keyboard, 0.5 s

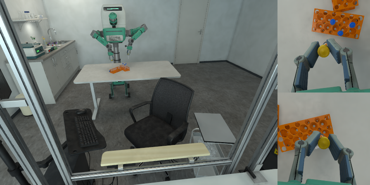R -431 664 2232, 16 93 -34, -89 0 -45, 16. L -183 611 2373, -23 92 -30, -78 1 62, 15. Base. Camera 1607, -1 49 87, 100 2 0

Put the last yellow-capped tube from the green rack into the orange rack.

R> d4 f5 s5 x15 L> x15
